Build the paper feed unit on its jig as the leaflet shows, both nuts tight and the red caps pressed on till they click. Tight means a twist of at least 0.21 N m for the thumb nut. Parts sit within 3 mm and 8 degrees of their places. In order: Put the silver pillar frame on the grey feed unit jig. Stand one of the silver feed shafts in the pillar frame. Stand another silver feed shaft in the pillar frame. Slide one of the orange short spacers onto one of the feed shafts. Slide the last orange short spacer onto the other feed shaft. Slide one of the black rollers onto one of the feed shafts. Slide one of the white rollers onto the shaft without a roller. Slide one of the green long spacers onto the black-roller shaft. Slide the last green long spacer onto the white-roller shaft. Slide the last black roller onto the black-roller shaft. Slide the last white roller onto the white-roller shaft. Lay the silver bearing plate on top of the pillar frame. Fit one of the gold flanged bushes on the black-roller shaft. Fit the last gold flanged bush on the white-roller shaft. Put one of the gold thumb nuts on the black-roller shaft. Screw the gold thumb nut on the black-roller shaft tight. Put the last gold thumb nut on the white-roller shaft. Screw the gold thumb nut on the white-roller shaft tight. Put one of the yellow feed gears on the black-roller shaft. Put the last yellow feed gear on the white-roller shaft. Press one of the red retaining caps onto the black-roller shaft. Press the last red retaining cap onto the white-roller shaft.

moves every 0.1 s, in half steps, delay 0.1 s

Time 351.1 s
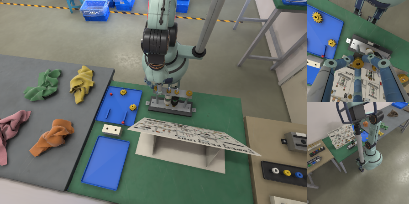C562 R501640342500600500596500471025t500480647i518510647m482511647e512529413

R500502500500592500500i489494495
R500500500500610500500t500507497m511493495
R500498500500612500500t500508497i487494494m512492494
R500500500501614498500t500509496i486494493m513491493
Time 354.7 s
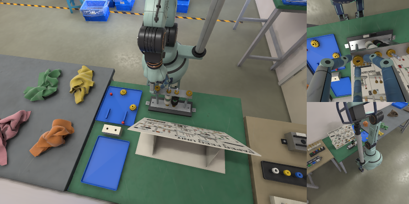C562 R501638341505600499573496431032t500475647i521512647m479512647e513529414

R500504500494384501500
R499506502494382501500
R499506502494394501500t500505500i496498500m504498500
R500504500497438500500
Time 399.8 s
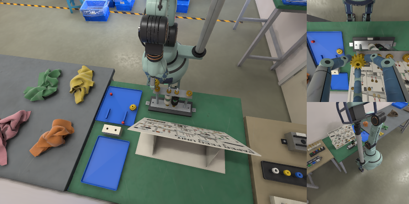C562 R502631343499600500576501435034t500475647i522513646m478512646e513530420

R570486464
R550492475
R532496486
R516500494t500508497i491493496m508496497
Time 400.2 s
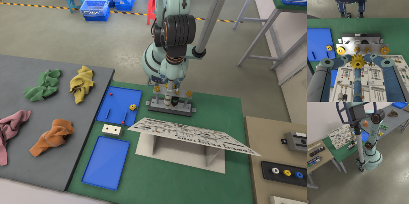C562 R517627336499600500576501435034t500475647i522513646m478512646e508530415

R507502497t500507498i493494497m506497498
hold
hold
hold
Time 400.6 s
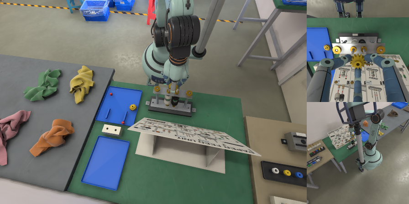C562 R519627335500600500576500435035t500474647i523513647m478512646e507530414

hold
hold
R512504504
R524506507
R526510509
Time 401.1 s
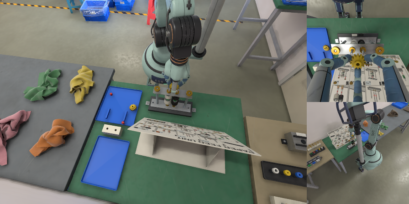C562 R521628335500600500576500435035t500474647i523513647m478512646e507530414

R519512508
R511512505
R508514503
R503516502
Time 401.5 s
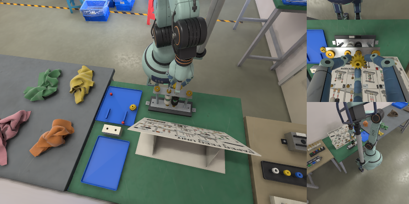C562 R524630337500600500576500435035t500474647i523513647m478512646e506530413

R499516502
R500516500
R503520500
R502524501
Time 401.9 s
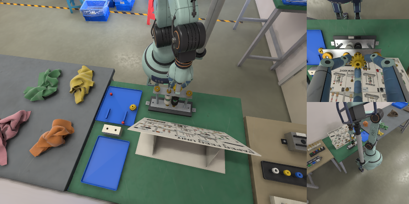C562 R525634337500600500576500435035t500474647i523513647m478512646e506530412

R499524502
R497520500
R498516499t500505498i495496498m505497498
R500510500t500502499i498498499m502499499
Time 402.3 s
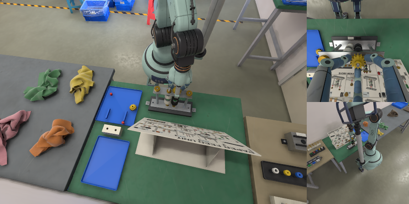C562 R524639337500600500576500435035t500474647i523513647m478512646e507530409

Rt500499500i501500500m499501500
Rt500495500i504502500m496502500
Rt500494500i505503500m495503500
Rt500494500i505503500m495503500
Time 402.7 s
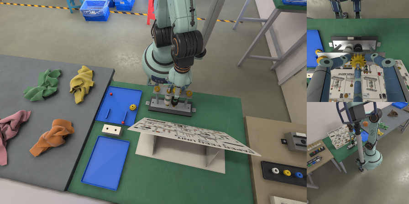C562 R524640337500600500576500435039t500472647i525514646m477513646e507530408

Rt500497500i503502500
Ri501501500
hold
hold
R500478500
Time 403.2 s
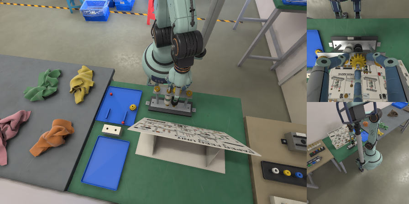C562 R524640337500600500576500435048t500468647i528516646m472516646e507530408

R499458502
R494456501500498500500
R484464498500496500500
R458470497500492500500
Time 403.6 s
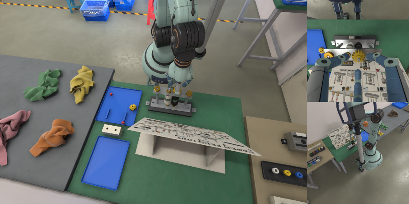C562 R523632337500600500577500436048t500468647i528516646m472516646e506530412

R432474495500490500500
R411484493500486500500
R400496492502482501500
R397514495500480503500
